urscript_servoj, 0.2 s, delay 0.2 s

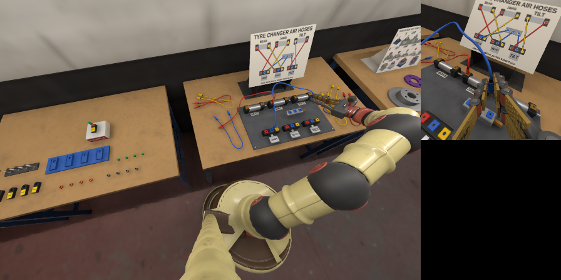R joints 45 39 33 57 74 78 37, 722 -317 194, 65 68 -35, 76 -61 23, 12. Torso joints 254. Base. Camera 38 195 864, 41 8 -91, 18 -98 0
servoj([0.7799, 0.6864, 0.5774, 0.9964, 1.2844, 1.3586, 0.6510])
rq_move(232)
set_torso([0.254])
set_base([0.000, 0.000, 0.0000])

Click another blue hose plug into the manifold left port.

servoj([0.7973, 0.9252, 0.5421, 0.8841, 1.4144, 1.4241, 0.7720])
rq_move(255)
set_base([0.000, 0.000, -0.0002])
